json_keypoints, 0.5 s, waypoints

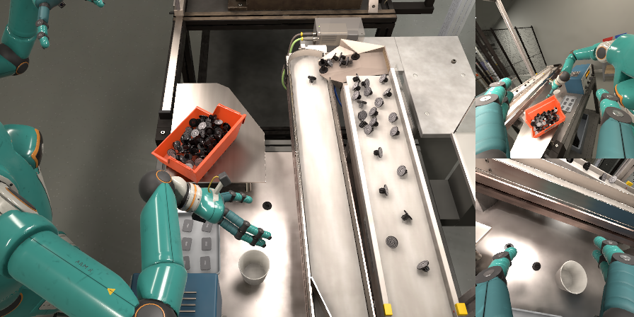R 429 -466 138, 59 -59 -56, -47 -81 36, 120, tips 0 -69 146, 12 68 147, -12 68 147. L 386 55 416, -16 -98 -7, -92 18 -36, 126, tips 0 75 145, 12 -74 147, -12 -74 147. Camera 100 -783 1016, 39 43 -82, 72 -70 -2
{"right": {"points": [358.3, -395.6, 205.0, 461.6, -409.6, 112.9, 395.9, -522.9, 163.6], "thumb": [0.0, -69.3, 146.0], "index": [11.5, 68.2, 147.3], "middle": [-11.5, 68.2, 147.3]}, "left": {"points": [405.2, 173.1, 424.3, 318.8, 67.9, 389.7, 452.7, 42.1, 442.1], "thumb": [0.0, 75.2, 145.4], "index": [11.5, -74.1, 146.5], "middle": [-11.5, -74.1, 146.5]}}

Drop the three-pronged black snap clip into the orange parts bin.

{"right": {"points": [335.3, -347.0, 154.9, 426.8, -382.0, 67.3, 369.1, -463.8, 105.2], "thumb": [0.0, -54.4, 145.7], "index": [11.5, 46.7, 146.8], "middle": [-11.5, 46.7, 146.8]}, "left": {"points": [405.4, 173.1, 424.3, 319.0, 67.8, 389.8, 452.9, 42.1, 442.2]}}
